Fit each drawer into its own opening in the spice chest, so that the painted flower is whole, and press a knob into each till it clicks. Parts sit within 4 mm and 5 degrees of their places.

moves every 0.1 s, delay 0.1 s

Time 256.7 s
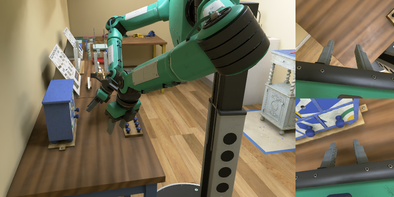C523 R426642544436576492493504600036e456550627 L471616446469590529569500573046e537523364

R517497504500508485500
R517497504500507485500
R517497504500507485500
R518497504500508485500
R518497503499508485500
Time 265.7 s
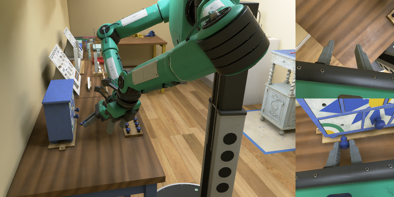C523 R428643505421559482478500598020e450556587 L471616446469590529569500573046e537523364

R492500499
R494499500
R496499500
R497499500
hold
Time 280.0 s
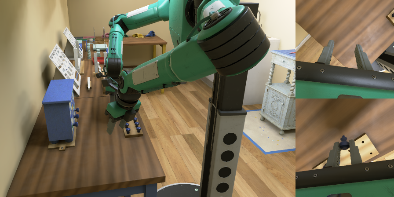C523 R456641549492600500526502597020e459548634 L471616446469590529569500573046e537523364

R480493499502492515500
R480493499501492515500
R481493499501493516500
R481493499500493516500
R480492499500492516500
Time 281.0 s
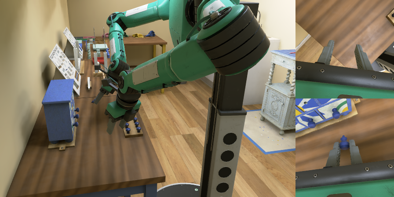C523 R433633547439579493494504600020e457545632 L471616446469590529569500573046e537523364

R482492498500493514500
R483492498500494512500
R484493498500495510500
R485495498500496508500
R487497498499497506500
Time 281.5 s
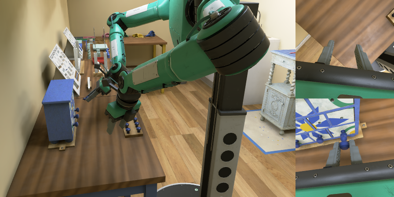C523 R423629545424563485481501598020e457546632 L471616446469590529569500573046e537523364

R489499499499498504500
R490500500
R492500499
R494499499
R496499499
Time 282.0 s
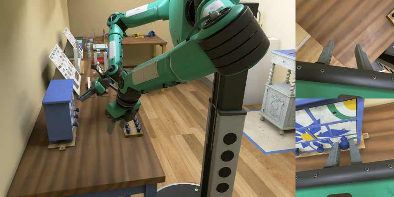C523 R416629544420558482478500598020e457546632 L471616446469590529569500573046e537523364

R498499500
hold
hold
hold
R500499501
R499500501
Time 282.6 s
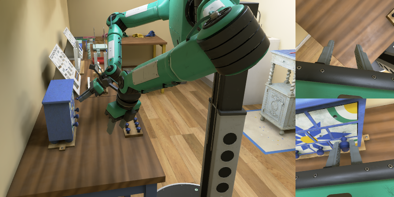C523 R415629544420558482478500598020e457546631 L471616446469590529569500573046e537523364

R499500502
R499499502
R498499502
R498499501
R498499501
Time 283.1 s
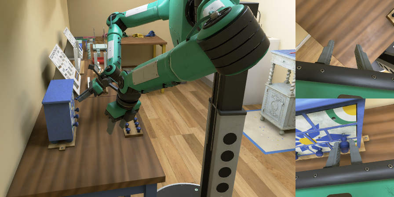C523 R414629544420558482478500598020e457546631 L471616446469590529569500573046e537523364

R498499500
R498499500
R498499500
R498498500
R498498500
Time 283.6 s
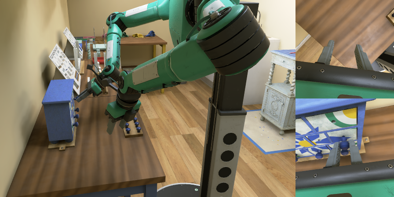C523 R412629544420558482478500598020e457545631 L471616446469590529569500573046e537523364

R498499500
R498499500500500500500
R498499501
R498499501
hold
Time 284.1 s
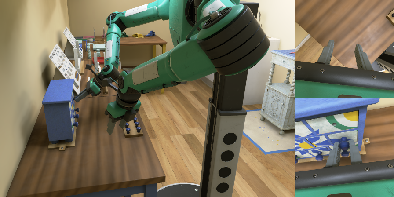C523 R411629543421558482478500598020e456545631 L472616446469590529569500573046e537523364

R497500500
R497500500
R496499500
Re497496497
R495499500
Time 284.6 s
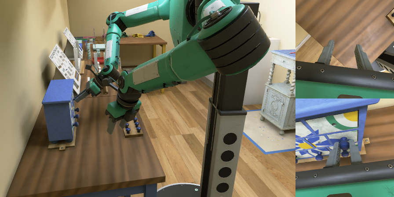C523 R411629543421558483478500598020e456545630 L472615447469590529569500573046e537523364

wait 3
R496500501
R498500501
R499499501
R501499502
R503499502
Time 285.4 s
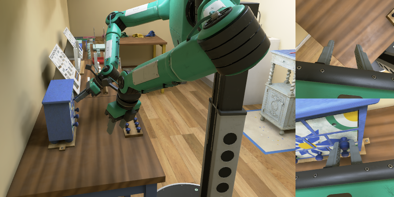C523 R411629543421558482478500598020e456544630 L471616446469590529569500573046e537523364

R504499502
hold
R503499502
hold
R502500501
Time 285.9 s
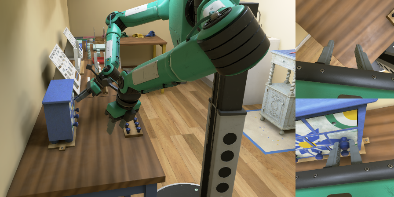C523 R412629544421558482478500598020e456545630 L471616446469590529569500573046e537523364

hold
hold
R500499500
hold
R499499500
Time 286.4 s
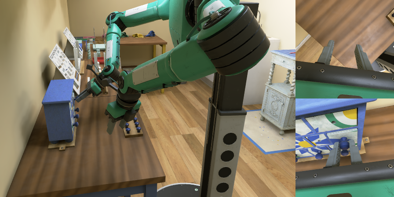C523 R412629544421558482478500598020e456545630 L471616446469590529569500573046e537523364

hold
R499499501
R498499501
hold
R500499500
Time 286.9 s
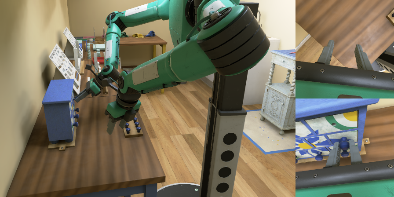C523 R411629543421558482478500598020e456545630 L471616446469590529569500573046e537523364

hold
hold
R500500501500500500516
hold
hold
R501499501
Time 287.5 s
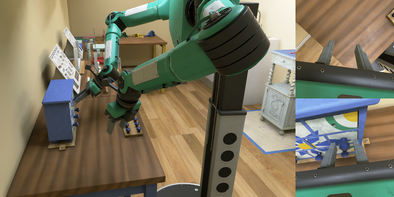C523 R410629543421558483478500598036e456544630 L471616446469590529569500573046e537523364

hold
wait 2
R503499501
R505498502
R508497502
R510497503
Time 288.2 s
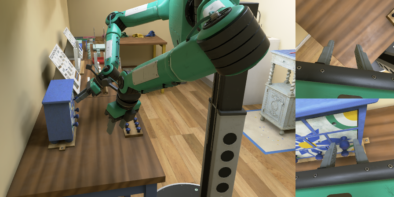C523 R412629544421558483478500598036e456544630 L471616446469590529569500573046e537523364

R513499503500501498500
R515500503500502496500
R517501502500503493500
R518503501500504491500
R518505501500506490500
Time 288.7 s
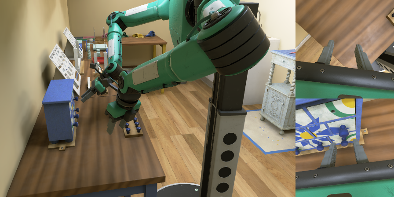C523 R419629545425564485482501598036e457544632 L471616446469590529569500573046e537523364

R519506500500507488500
R518506500500507486500
R518507500500507485500
R518507499500508485500e495496492
R518507499500508485500
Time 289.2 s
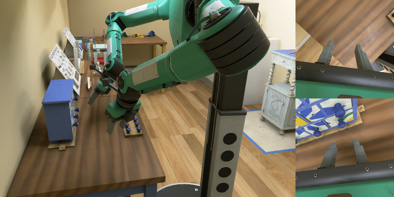C523 R428632544439579493494504600036e456544630 L471616446469590529569500573046e537523364

R517506499500508485500
R518507499500508485500
R518507499500508485500
R519507499500508485500
R519506499499507485500
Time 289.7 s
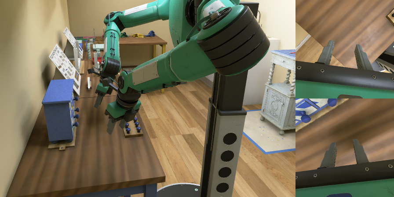C523 R438637543466594501512504599036e454544626 L471616446469590529569500573046e537523364

R518506499499507485500
R518504498498508485500
R519503497496508485500
R519503498495508486500
R519503498495508486500
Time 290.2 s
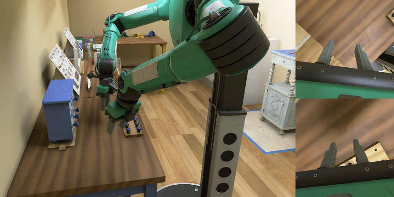C523 R448640541494600499527502596036e455547626 L471616446469590529569500573046e537523364

R518501498494508487500
R517501498494508487500
R517501497494508486500
R517500497494508486500
R518500497493508487500
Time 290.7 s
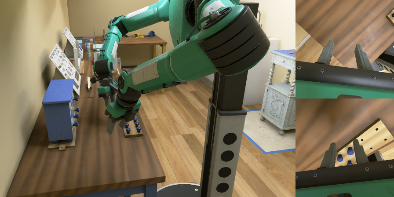C523 R457641539518598488542504590036e459551631 L471616446469590529569500573046e537523364

R518500497493508487500
R517500497494508487500
R517501497494507487500e507508506
R516503497494506489500
R514505497495506491500
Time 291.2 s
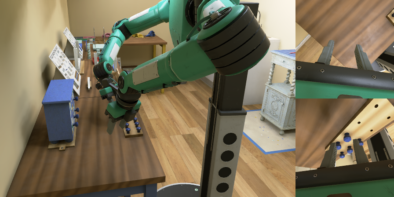C523 R466641537538588472556502583036e463556636 L471616446469590529569500573046e537523364

R512506497497505493500
R510507497498503494500
R508507497498502496500
R506507497
R505506499
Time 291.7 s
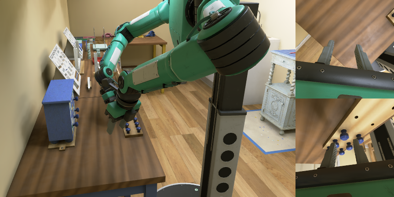C523 R471645535545582465561500579036e467562636 L471616446469590529569500573046e537523364

R503504500
R502502500
hold
hold
hold
R501501501
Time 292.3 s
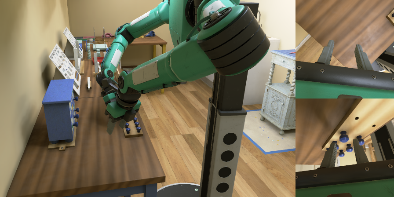C523 R472647534545582465561500579036e467563636 L471616446469590529569500573046e537523364

R502503500
R503506499
R504508499
R504509499
R504508499
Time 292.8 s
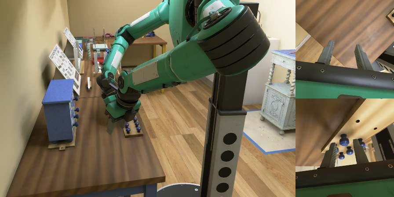C523 R473650533545582465561500579036e468565635 L471616446469590529569500573046e537523364

R503505499
R502503500
hold
hold
hold
R501499501499501500474
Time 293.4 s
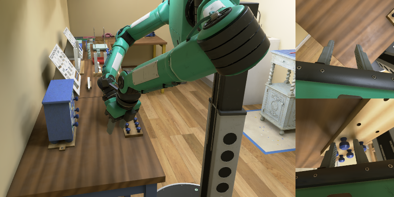C523 R474653533545582465561500579036e468567634 L471616446469590529569500573046e537523364

hold
R501500501500500500500
hold
hold
hold
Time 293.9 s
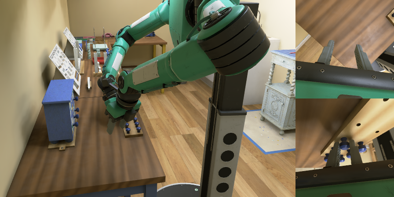C523 R474653533545582464562500579020e468567634 L471616446469590529569500573046e537523364

R501498501
R500496501
R500493500
R500491500
R499489501501499502500
R497488502501498503500
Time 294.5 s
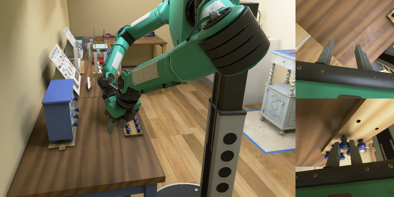C523 R473650533545582464562500579020e468566634 L471616446469590529569500573046e537523364

R494488502502496505500e491487497
R493489502503495507500
R490491502505494510500
R488493502506494511500
R486495502506493513500
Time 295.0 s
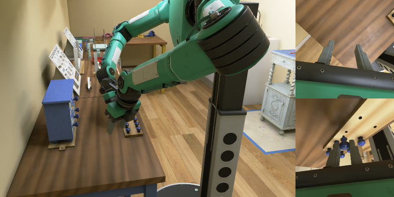C523 R469645534538588472556503583020e464559633 L471616446469590529569500573046e537523364

R484496502506492514500
R484496502506491514500
R485497502507491513500
R484497502507492514500
R484496502506492514500
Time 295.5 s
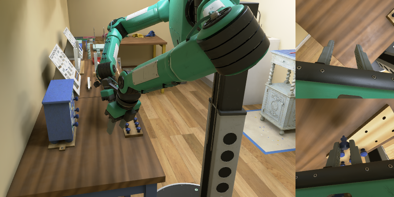C523 R461643534518598488542504591020e458553627 L471616446469590529569500573046e537523364

R484495502506492514500
R484495502506492514500
R484494501505492514500
R484494501504492514500
R484494501503492515500e494491491
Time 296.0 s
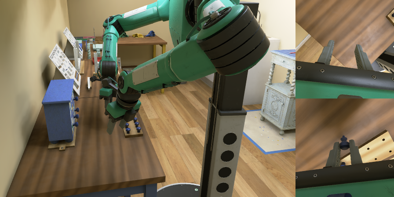C523 R451641535493600500526502596020e453549620 L471616446469590529569500573046e537523364

R485493500502492515500
R485493500501493515500
R485493500501493516500
R485493500500492516500
R485492499500492516500
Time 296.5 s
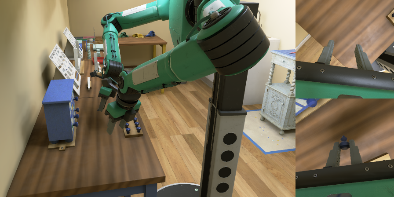C523 R442637534465594501511503599020e451545617 L471616446469590529569500573046e537523364

R485492499500493515500
R486491499500492515500
R485491499500492516500
R485491499500493516500
R486491498499493515500
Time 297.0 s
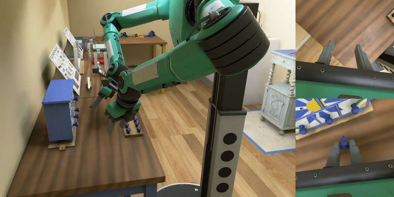C523 R434633533440580494495504600020e451545617 L471616446469590529569500573046e537523364

R486492499499493514500
R485493499500494513500
R486494499500495511500
R487495499500496508500e498497497
R487497499500497505500
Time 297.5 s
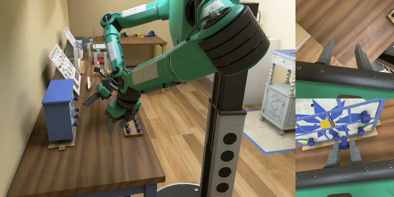C523 R425630532423563486483501598020e451545617 L471616446469590529569500573046e537523364

R488498498500498503500
R491499499
R493500499
R494500500
R496499500
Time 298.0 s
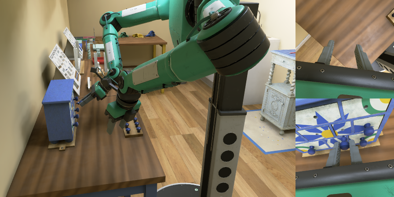C523 R419629531421558483480500598020e450544616 L471616446469590529569500573046e537523364

R498499500
hold
hold
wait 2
R500499502
R499499502
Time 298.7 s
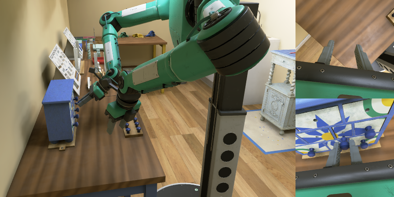C523 R418629531421559483480500598020e450544615 L471616446469590529569500573046e537523364

R499498501
R499498501
R499499501500499501500
R498499501
R498499501500500500500
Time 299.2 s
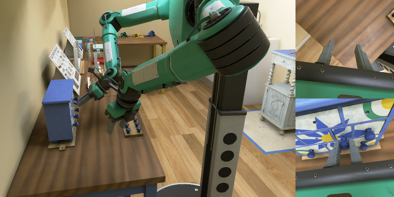C523 R416629531420558483479500598020e450543616 L471616446469590529569500573046e537523364

R498498500
R499499500
R498499500
R498499500
R498499501
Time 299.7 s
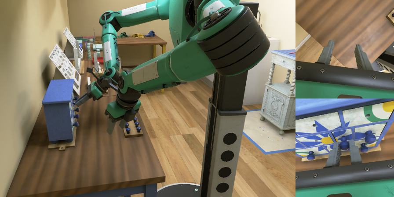C523 R415629530421558483479500598020e450543615 L471616446469590529569500573046e537523364

R499499501
R499499501
R498499501
R498499500
R498499500
